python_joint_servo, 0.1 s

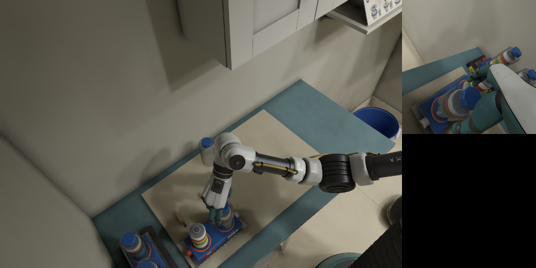R joints 49 14 67 43 -97 -55, 608 -255 1030, 0 -1 -100, 52 86 0, 81, tips 15 -1 125, 23 95 125, 7 95 126, -10 40 66, -21 39 60. Torso joints 446. Base. Camera 602 147 1965, 4 -60 -80, -99 9 -12
arm.servo_j([0.855, 0.239, 1.167, 0.748, -1.695, -0.964])
arm.gripper.move(0.081)
arm.move_thumb(0.015, -0.001, 0.125)
arm.move_index(0.023, 0.095, 0.125)
arm.move_middle(0.007, 0.095, 0.126)
arm.move_ring(-0.010, 0.040, 0.066)
arm.move_little(-0.021, 0.039, 0.060)
torso.move(0.446)
base.move(0.000, 0.000, 0.000)

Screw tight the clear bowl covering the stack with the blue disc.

arm.servo_j([0.988, 0.234, 0.930, 0.787, -1.781, -1.264])
arm.gripper.move(0.080)
arm.move_middle(0.007, 0.095, 0.125)
arm.move_ring(-0.010, 0.040, 0.065)
